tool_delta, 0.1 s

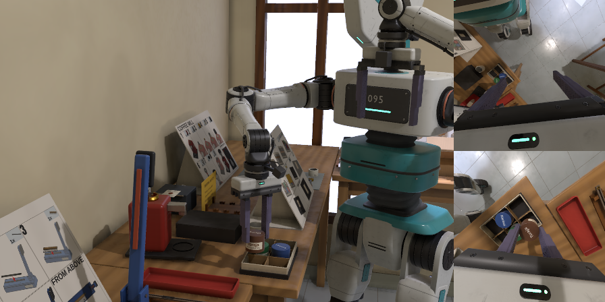R 79 557 1360, 0 100 0, -86 0 -50, 50. L 389 225 1307, 0 100 0, 71 0 -70, 128. Base. Camera 1457, 0 23 97, 100 -1 0

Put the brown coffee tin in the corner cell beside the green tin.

R502500506500500500493
